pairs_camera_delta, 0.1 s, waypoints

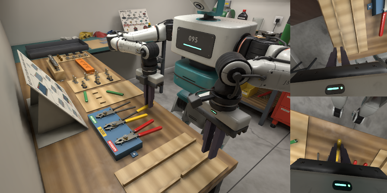R 18 36 850, 0 85 53, 68 39 -62, 14. L 187 160 519, 0 85 53, -47 -47 75, 15. Base. Camera 521, 1 -85 -53

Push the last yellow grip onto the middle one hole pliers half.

R: position x=-34 y=+16 z=-27 rotation rx=-0.1 ry=+0.6 rz=+0.7 grip=-14 | L: position x=+0 y=+0 z=+0 | base forward=+0 left=+0 turn_left=+0.0
